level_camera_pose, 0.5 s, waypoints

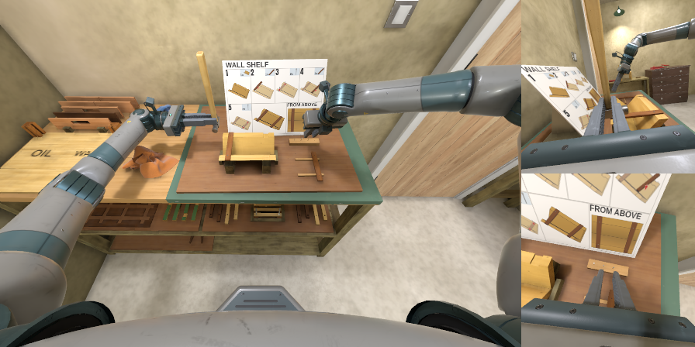R 196 497 581, -6 86 51, 100 2 8, 22. L -174 437 594, 100 0 5, 5 0 -100, 15. Base. Head 0 52. Camera 597, 0 79 61, 100 0 0
R549624395494586551600502508022 L457609399600500505505500400015 B500500500 E500500

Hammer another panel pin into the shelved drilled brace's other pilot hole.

R551636400500587550600500501019 L457609398600500505505500400000
